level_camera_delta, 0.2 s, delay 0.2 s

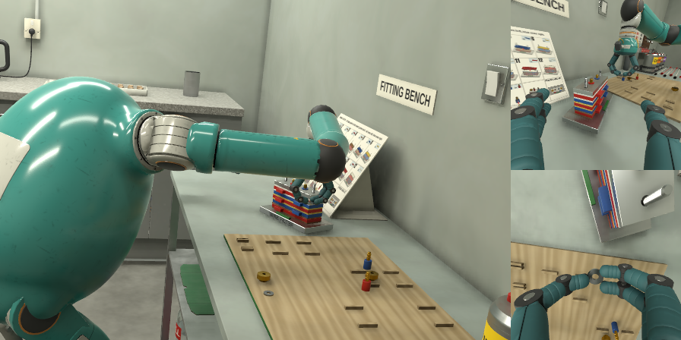R 201 481 1638, 0 100 0, 92 0 40, 13, tips 0 -17 129, 12 13 131, -12 12 130. L 33 454 1877, 84 9 -54, -54 0 -84, 126, tips 0 75 145, 12 -74 147, -12 -74 147. Base. Camera 583, 3 24 97, 99 -11 0

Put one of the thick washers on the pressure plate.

R505485518500500500497t500501499i500499499m500499499 L500500500 B500500500
